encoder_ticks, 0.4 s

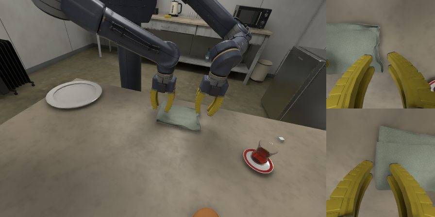R joints 79 -3 -116 86 -121 76 -81, 481 122 35, 0 0 -100, 44 90 0, 33. L joints 48 44 -60 97 99 -111 59, 561 290 66, -2 -3 -100, 38 92 -4, 31. Camera 1002 -21 453, -76 22 -62, 21 97 9
2951,2014,725,3031,666,2908,1126,33,2595,2543,1363,3154,3180,782,2721,31

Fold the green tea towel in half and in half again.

2951,2014,725,3031,666,2908,1126,32,2566,2521,1356,3143,3135,814,2731,30
